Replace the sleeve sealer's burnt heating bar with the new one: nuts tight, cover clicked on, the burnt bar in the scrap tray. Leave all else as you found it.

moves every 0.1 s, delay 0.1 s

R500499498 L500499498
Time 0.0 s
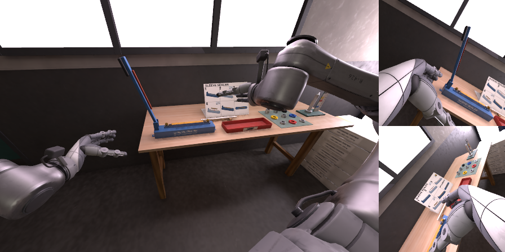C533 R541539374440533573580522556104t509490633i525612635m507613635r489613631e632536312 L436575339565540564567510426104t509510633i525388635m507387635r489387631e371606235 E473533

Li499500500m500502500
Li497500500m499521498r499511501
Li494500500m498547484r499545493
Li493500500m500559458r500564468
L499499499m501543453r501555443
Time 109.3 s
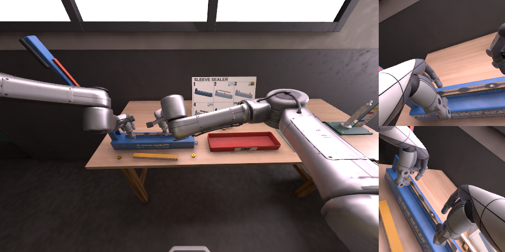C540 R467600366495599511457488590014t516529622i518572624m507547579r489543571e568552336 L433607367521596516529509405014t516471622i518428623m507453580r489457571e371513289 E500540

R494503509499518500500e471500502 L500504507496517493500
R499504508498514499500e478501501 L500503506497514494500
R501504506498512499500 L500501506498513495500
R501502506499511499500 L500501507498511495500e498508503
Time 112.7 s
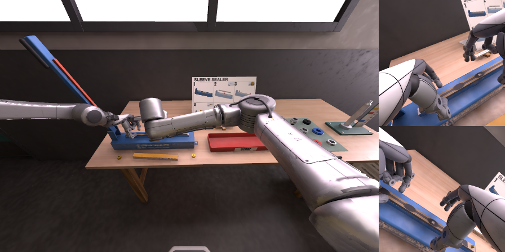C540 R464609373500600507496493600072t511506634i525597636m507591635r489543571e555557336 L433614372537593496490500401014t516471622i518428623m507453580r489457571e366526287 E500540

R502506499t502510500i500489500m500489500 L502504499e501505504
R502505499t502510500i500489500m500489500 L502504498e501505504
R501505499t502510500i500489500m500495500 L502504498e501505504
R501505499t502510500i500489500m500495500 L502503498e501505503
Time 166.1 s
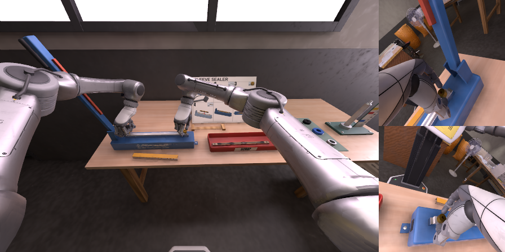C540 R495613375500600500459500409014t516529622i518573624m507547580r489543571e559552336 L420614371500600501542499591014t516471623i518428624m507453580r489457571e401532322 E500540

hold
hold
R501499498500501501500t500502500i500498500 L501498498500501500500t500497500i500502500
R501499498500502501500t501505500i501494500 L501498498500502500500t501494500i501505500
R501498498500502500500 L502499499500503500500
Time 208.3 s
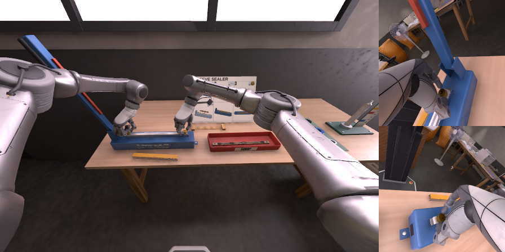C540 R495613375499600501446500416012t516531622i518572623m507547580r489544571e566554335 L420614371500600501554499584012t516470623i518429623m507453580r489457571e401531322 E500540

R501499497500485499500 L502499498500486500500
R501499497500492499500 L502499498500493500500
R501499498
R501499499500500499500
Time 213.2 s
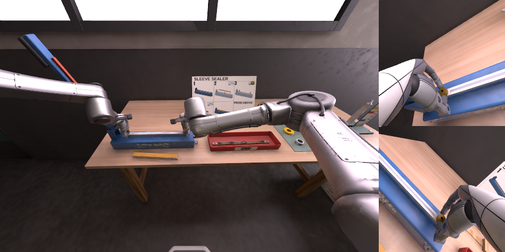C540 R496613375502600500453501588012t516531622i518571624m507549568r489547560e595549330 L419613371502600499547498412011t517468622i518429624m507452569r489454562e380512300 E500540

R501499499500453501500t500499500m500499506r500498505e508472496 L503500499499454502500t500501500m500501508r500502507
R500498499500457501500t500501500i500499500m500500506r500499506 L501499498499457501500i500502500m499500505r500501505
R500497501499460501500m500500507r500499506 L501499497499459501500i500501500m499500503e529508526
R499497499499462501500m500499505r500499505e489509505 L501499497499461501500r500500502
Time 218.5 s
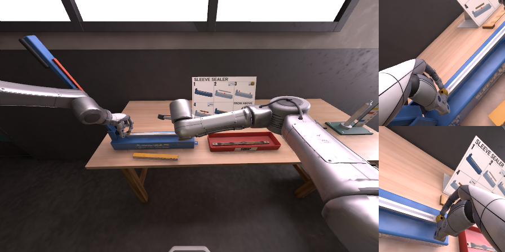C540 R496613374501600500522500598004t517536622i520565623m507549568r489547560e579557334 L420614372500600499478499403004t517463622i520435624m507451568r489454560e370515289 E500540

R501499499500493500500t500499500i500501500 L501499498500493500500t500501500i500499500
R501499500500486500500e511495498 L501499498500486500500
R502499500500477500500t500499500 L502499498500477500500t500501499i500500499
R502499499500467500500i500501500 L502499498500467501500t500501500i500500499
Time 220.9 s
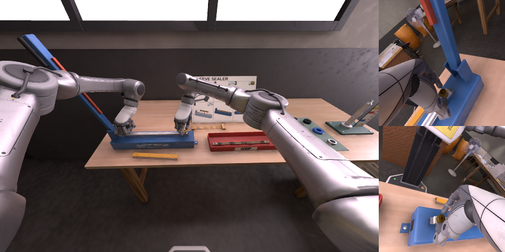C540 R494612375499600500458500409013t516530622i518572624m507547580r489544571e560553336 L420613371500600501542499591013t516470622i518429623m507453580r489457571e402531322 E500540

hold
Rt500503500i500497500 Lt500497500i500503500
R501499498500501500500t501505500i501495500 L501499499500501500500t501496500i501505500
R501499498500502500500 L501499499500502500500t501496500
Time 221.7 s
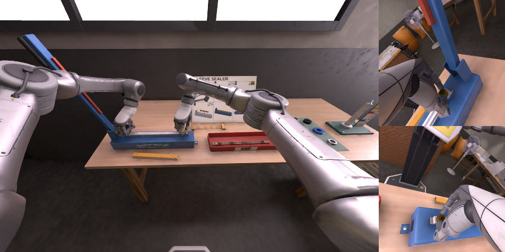C540 R495612375500600500455500411006t517536623i518568624m507547580r489544571e561553336 L420613371500600500545500589007t517467622i519434624m507453580r489457571e402531322 E500540

R501499498500506500500t501511496i502487494m500500496r500500497 L501499499500505500500t501489497i501507496m500500498r500500498e505498502
R501499499501512500500t501511496i502488495 L501499499500511500500t502483495i503512493m500500496r500500497e506495502
R502499499501518500500t500507498i501494497m500500496r500500497 L501498499501519500500t502484495i503514493r500500497
R503499499500528501500t500507498i501493497m500500497r500500497 L501498498501528500500t501484495m500500497r500500497
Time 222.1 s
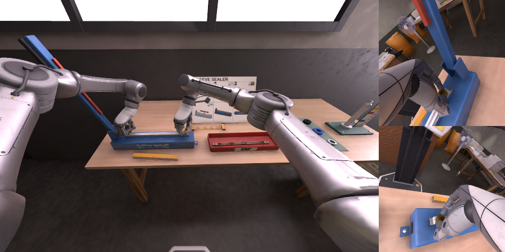C540 R495613375501600501440501420004t517536622i519566623m507547576r489544568e567553335 L420614371501600500561499579004t517465622i520436623m507453576r489456568e402528322 E500540

R502499499500537501500t500508497i501491496m500500497r500500497e542499494 L501498498500536500500t501485495m500500497r500500497
R502499499501545501500t501510496i502489495m500500497r500500497 L500498498500544501500t501485495m500500497r500500497
R503499499501550501500t501511496i502488495m500500497r500501497e547487489 L500498498500549500500t501485495i502514493m500500497r500500497e498491498
R502499499501548501500t501513496i503487494m500500497r500501497e538477489 L500498498500547500500t501485495m500500497r500499497e489482488
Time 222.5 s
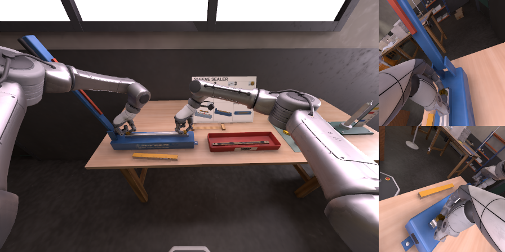C540 R495613376502600501404502471004t517537621i519566623m507547573r489544564e586550333 L419614371501600499596499528004t517464622i520436623m507453573r489456565e399521318 E500540

R502499499501543502500t501514495i503485493m500500497r500501497e526470491 L500498498501543500500t501485495m500500497r500499497
R502499499501540502500t501514495m500500497 L500499498501540500500t501486495m500500497
R502499498501539501500t501514495m500501498r500501498e513486494 L500499499500538500500t501486495m500499497r500499498
R501499497501538501500t501513495m500501498e514517496 L500499499500538500500t501486495
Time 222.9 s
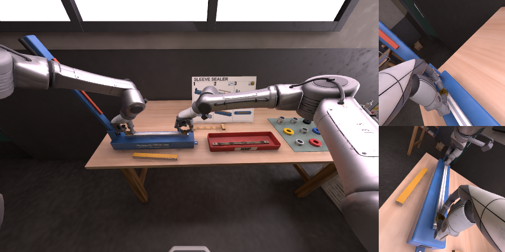C540 R496613375502600500405502532003t518537622i520566623m507547569r489545561e595539330 L420614371501600499595499467004t517464622i520436623m507453569r489455562e393514312 E500540

R501500498501539501500t501513495r500501499 L500499499501539499500t501486495r500499499
R501500498501545501500t501513495m500501499r500501499e501549500 L500499499501545499500t501486495m500499499r500498499
R501499498501551501500t501513495 L500498498501550499500t501486495e468499469
R501499499501552501500t501513495 L500498498500550500500t501486495
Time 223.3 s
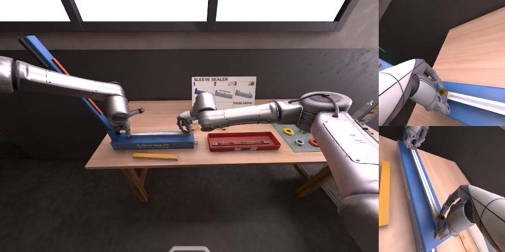C540 R496612375501600499445501583004t518537621i520566623m507549568r489546560e596554329 L419613371500600499554499416004t517464621i520435623m507451568r489453560e381512300 E500540

R500499499502549500500t501513496 L500499499500547499500t501486496
R500500499502542499500t501513495e466509510 L501499498500541499500t501487496
R500499499501535499500t501514496 L501499498501534498500e487504485
R501499499501526499500t501514495e473497507 L501499499501526498500
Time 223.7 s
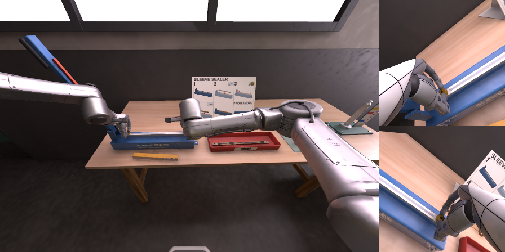C540 R496612374500600500504500600004t517537621i520565623m507549568r489546560e584558333 L420614371499600498495498400004t518462622i520434624m507451567r489453560e373513291 E500540

R501499499501519499500 L501499499501518499500
R501499499500511499500 L501499499500510499500
L502499499500503499500t501488496i502517492
hold
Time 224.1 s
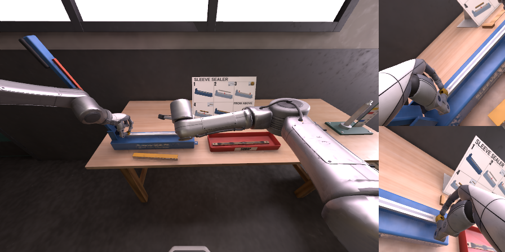C540 R496613374500600500522500598004t517537621i520565623m507549568r489546560e579558334 L420614372499600499477499403004t518463622i520434624m507451567r489453560e371514289 E500540

hold
R501499500500498499500t501511497i500490496 L501499498500498499500t501491497i501512494
R501499500500495500500t500504499i500496499 L501499498500495499500t500497499i500504498
R501499500501489500500t500499500i501500500e510497498 L501500498500488500500t500501500i501500500
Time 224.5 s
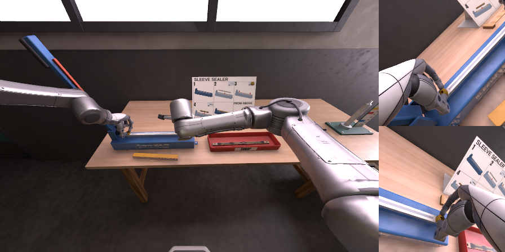C540 R496613374501600500519500598005t517536622i519565624m507549568r489546560e580558334 L420614372500600499480499402004t517463622i519434624m507451567r489453560e371514289 E500540

R501500499501481500500i501501500 L501500498500480500500i501500500
R501500500500471500500 L501499498499470501500t500501500i500500499
R502500500499461500500t500499500i500501500e531493492 L501499499500461501500t500501500
R502499500499452501500t500497500i500503499 L501499499500452501500t499503500i499498499e528498530
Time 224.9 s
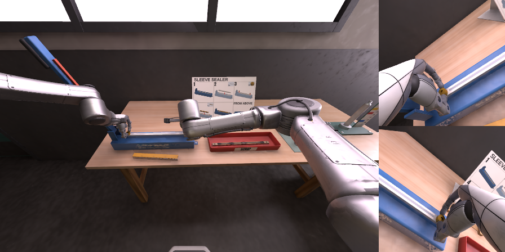C540 R496613375502600500478500597008t517534622i520567624m507549568r489546560e589555332 L420614371501600499521498402007t517465622i520432624m507451567r489453560e375512294 E500540

R502499499500447501500t500497500i500504499 L501498499500447501500t499505500i499496500m500501504r500502503
R502498500500449501500 L502498499500448502500i498496500m500502507r500503507
R501499500499453501500i499502500m500499505r500498504e507469497 L501500499500452502500i499498500m500502508r500503507
R500498500499456502500t500499500m500499506r500497507 L501499499500455501500i499500500m500501508r500502507
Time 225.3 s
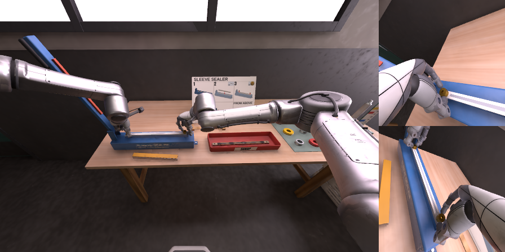C540 R496613375503600500417502556012t517531622i520571623m507549568r489546560e596546329 L419614371501600500582499442013t516469622i518428624m507453574r489456566e387513307 E500540

R500497500500459502500i498500501m500500506r500497507 L501499499499457501500i500501500r500501505e530509526
R500497500500461501500m500500507r500499506 L501499498499459501500m500500504
R500498500499458500500r500500505 L501500499499458501500
R499498498499452500500m500499505e468525513 L501500499500453500500
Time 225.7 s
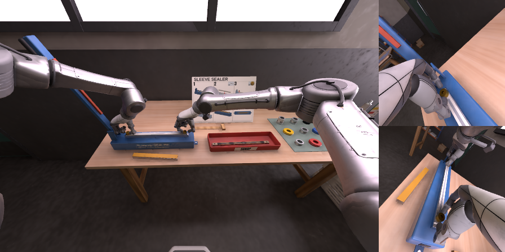C540 R496613376502600502400502499013t516531622i518571624m507548577r489543569e592544331 L419613371501600500600499501012t516470622i518429624m507453580r489457571e397517316 E500540

R498499497499448500500 L501500499500448500500
R498498497498447500500 L501499499499447500500
R499498497498450500500 L501500499499451500500
R499498496499458499500e445505507 L501499499500459500500
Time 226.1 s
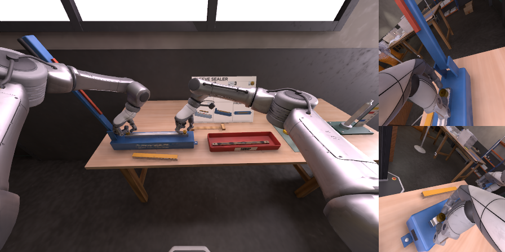C540 R495613376500600501422501437012t516531622i518571624m507547580r489543571e579551334 L420613370501600500578499563012t516470622i518429624m507453580r489457571e401524320 E500540

R499499496499468499500e453500504 L501499498500468500500e504517506
R500498497499478499500 L501498498500478500500
R501498498500486499500 L501498499500487500500
L501499499500494500500
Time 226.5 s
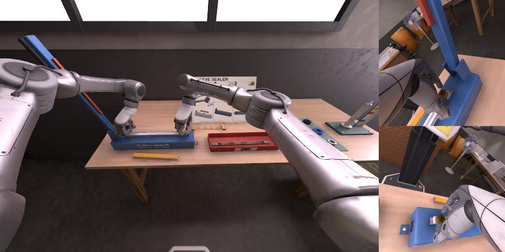C540 R495613375499600501457500410012t516531622i518571624m507547580r489543571e561552336 L420614371500600501544499590012t516470622i518429624m507453580r489457571e402531322 E500540

hold
hold
Ri500499500 L501499499500501500500i500501500
R501500498t500503501i500495500 Lt500496500i500504500
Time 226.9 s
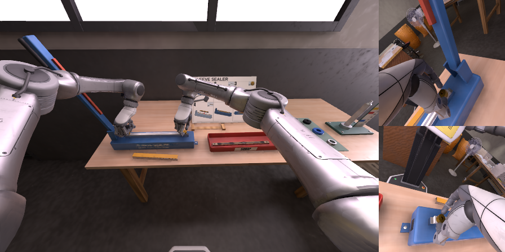C540 R495613375500600501458501409012t516531622i518571624m507547580r489543571e560552336 L420614371500600500542499591012t516470622i518429624m507453580r489457571e402531322 E500540

R501500498500501500500t501504501 L502499499500501500500i500505500
Ri501494500 L502499498500502500500t501496500i501505500
R501499498500502500500t501505500i500499500 L501499498500502500500t500501500i501505500
R501499498500503500500t501506500 L501499499500503500500t500501500i501505500
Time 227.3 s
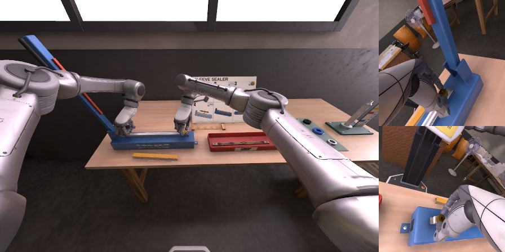C540 R494613375500600501456501410006t517534623i518567625m507547580r489543571e560552336 L420614371501600500544500590007t517467622i519434624m507453580r489457571e402531322 E500540

R501499499500505500500t501506498i501493497 L501499499500505500500t500499500i500501500
R501499498500508500500t502517493i504481491m500500498r500500498 L501498499501508500500t501488496i502511494m500500499r500500499
R501499498500513500500t503527487i506472483m500500496r500500497 L501498499501513500500t502477491i504521487m500500497r500500497
R502499499500517500500t503530485i506471481r500500497 L501498498500517500500t503470486i506529480m500500496
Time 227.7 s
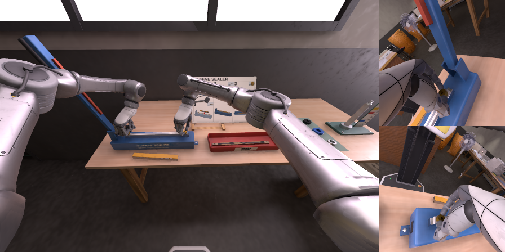C540 R494613375501600500445501416003t517537622i520565624m507547578r489544569e564553336 L420614371501600501555499583004t517465621i519436623m507453579r489457570e402529322 E500540

R502498498500519501500t504531485i505471481m500500497r500500497e521499498 L501498498500519500500t502476490i505524485r500500497
R502498498500519501500t504531485m500500497r500500497 L501498498500519500500t502481493i504519490m500500497r500500497
R502498499500519501500t504531485m500500497r500500497 L501498498500519501500t501484495i503516492m500500497r500500497
R502499499501519500500t504531485m500500497r500500497 L501498498500518501500t501483494m500500497r500500497
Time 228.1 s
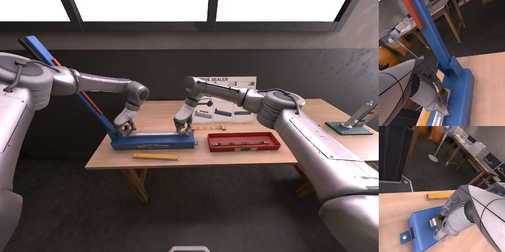C540 R495613375501600500424501435003t517537622i519564623m507547574r489544566e574552335 L420614370501600500577499564004t517465621i519436623m507453574r489457566e402526321 E500540

R502499498501519500500t504531484m500500497r500501497 L501498498500518500500t502481493i504518490m500500497r500499497
R502499499500519501500t504531484m500500497r500501497e517496497 L501498499500519500500t502478491i505521487m500500497r500499497
R502499499500519501500t504531484m500500497 L501498498500519500500t502477491i505522487m500500497r500499497e502492498
R502499498500519501500t503531485m500501497r500501498 L501498498500519500500t502475490i505524486m500500497r500499498
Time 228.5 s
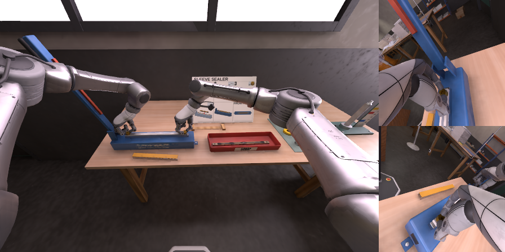C540 R495613375501600500411501455003t517537622i519564623m507547570r489545562e581550334 L420614371501600500590499544004t517465621i519436623m507453571r489456563e401523320 E500540

R502499498500519501500t504531485 L501498498500519501500t503473488i506526483m500499498
R502498498500519500500t503531485r500501499 L501499498501519501500t502471487i506528482m500499498r500498499
R502498498500519500500t503531485r500501499 L501499498500519500500t502471487i506528481m500498499
R501498498501518500500t504531484 L501498499500518500500t502472487m500499499
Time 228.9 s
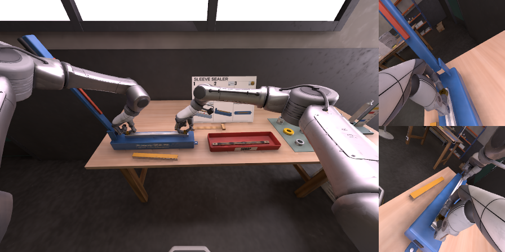C540 R495613375501600500402501482003t517537622i519564623m507548568r489546561e588547332 L420614370501600500599499517004t517464621i519436623m507452568r489454561e400519318 E500540

R501498499501514501500t504531484 L501498500501513500500t502472487
R501498499500509501500t504531484e502492499 L501499500500509500500t502472487
R501499499500507500500t504531484 L501499500500507500500t502472487
R501499498500506500500t504531484 L501499500500506500500t502473487
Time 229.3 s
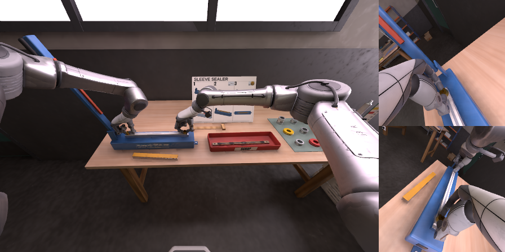C540 R495613375501600500400501501003t517537622i519564623m507548568r489546560e592541331 L420614371501600499600499497004t517464621i519436623m507451568r489454560e397516315 E500540

R502499498500506500500t504531484i506472482 L501499500500506501500t502472487
R502499498500507500500t504531484 L501499500500506501500t502472487
R502499498500507500500t504531484 L501499499501506500500t502472487
R502499498501507500500t504531484 L501499499501506500500t502472487
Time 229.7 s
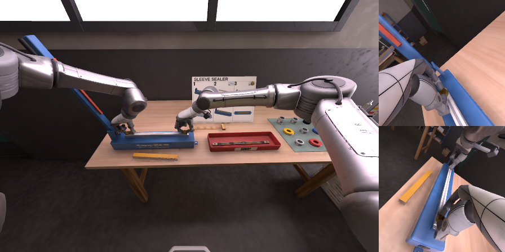C540 R495613375500600500401500510003t517537622i519565624m507548568r489546560e593540330 L420614371501600500599499488004t517464621i519436623m507452568r489454560e396516314 E500540

R501499498501507500500t504531484 L501499499500506500500t502472487
R501499498500506500500t504531484 L501499499500507500500t502472487
R501499498500506500500t504531484 L501499499500507501500t502472487
R501499498500507500500t504531484 L501499499500507501500t502472487
